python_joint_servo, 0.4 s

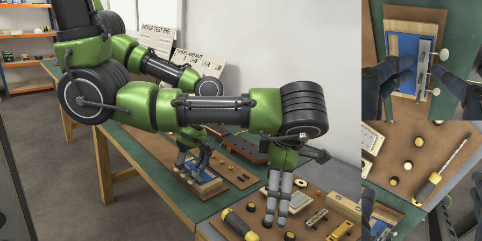R joints 42 2 93 40 -92 96, 425 -441 129, 0 0 -100, -72 -69 0, 126, tips 0 -75 146, 12 74 147, -12 74 147. L joints -51 31 42 24 -93 52, 385 -200 64, 16 4 -99, -99 -5 -16, 23, tips 0 21 145, 12 -19 147, -12 -19 147. Torso joints 842. Base. Camera 13 -708 505, 49 77 -42, 85 -53 2
right.servo_j([0.741, 0.037, 1.625, 0.694, -1.598, 1.683])
right.gripper.move(0.126)
right.move_thumb(0.000, -0.075, 0.146)
right.move_index(0.012, 0.074, 0.147)
right.move_middle(-0.012, 0.074, 0.147)
left.servo_j([-0.898, 0.539, 0.736, 0.417, -1.622, 0.909])
left.gripper.move(0.023)
left.move_thumb(0.000, 0.021, 0.145)
left.move_index(0.012, -0.019, 0.147)
left.move_middle(-0.012, -0.019, 0.147)
torso.move(0.842)
base.move(0.000, 0.000, 0.000)

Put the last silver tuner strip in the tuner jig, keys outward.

right.servo_j([0.739, 0.037, 1.625, 0.693, -1.597, 1.684])
left.servo_j([-0.797, 0.395, 1.102, 0.398, -1.864, 0.906])
left.move_index(0.012, -0.020, 0.147)
